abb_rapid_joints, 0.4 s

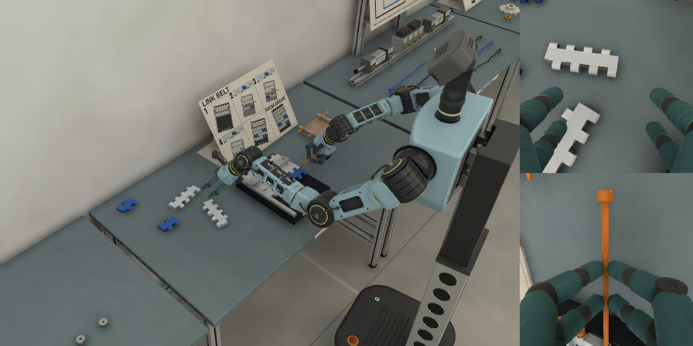R joints 49 34 -74 106 -152 84 78, 505 -114 52, 46 -8 -88, -87 15 -47, 1, tips 19 -9 130, 19 8 130, -19 8 130, -19 -10 130. L joints 39 7 -13 64 3 -63 107, 709 246 87, 64 8 -77, 12 -99 0, 78, tips 19 47 131, 19 -47 131, -19 -47 131, -19 48 131. Torso joints 787. Base. Camera -154 1258 1327, 41 -62 -67, -83 -55 0
T_ROB_R: MoveAbsJ [48.7,33.7,-73.7,105.5,-151.9,84.4,77.8], vmax, fine, tool0;
T_ROB_R: g_MoveTo 1.4;
T_ROB_R: Set_thumb [18.6,-9.3,130.4];
T_ROB_R: Set_index [18.6,8.3,130.2];
T_ROB_R: Set_middle [-18.6,8.2,130.2];
T_ROB_R: Set_ring [-18.6,-9.5,130.3];
T_ROB_L: MoveAbsJ [39.4,7.3,-12.5,64.0,2.8,-63.1,106.8], vmax, fine, tool0;
T_ROB_L: g_MoveTo 78.3;
T_ROB_L: Set_thumb [18.6,47.4,131.1];
T_ROB_L: Set_index [18.6,-47.1,131.2];
T_ROB_L: Set_middle [-18.6,-47.4,131.1];
T_ROB_L: Set_ring [-18.6,48.1,130.8];
Set_torso [787.3];
Set_base [0.0,0.0,0.0];

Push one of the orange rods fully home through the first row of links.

T_ROB_R: MoveAbsJ [50.3,24.2,-74.9,98.5,-153.4,86.4,79.0], vmax, fine, tool0;
T_ROB_R: g_MoveTo 0.0;
T_ROB_R: Set_thumb [18.6,-5.9,128.4];
T_ROB_R: Set_index [18.6,2.7,127.5];
T_ROB_R: Set_middle [-18.6,1.8,127.5];
T_ROB_R: Set_ring [-18.6,-3.7,127.3];
T_ROB_L: MoveAbsJ [39.4,7.3,-12.5,64.1,2.8,-63.1,106.8], vmax, fine, tool0;
T_ROB_L: g_MoveTo 78.4;
T_ROB_L: Set_thumb [18.6,47.5,131.1];
T_ROB_L: Set_index [18.6,-46.8,131.3];
T_ROB_L: Set_middle [-18.6,-47.7,131.1];
T_ROB_L: Set_ring [-18.6,46.9,131.0];
Set_base [0.2,0.1,0.0];
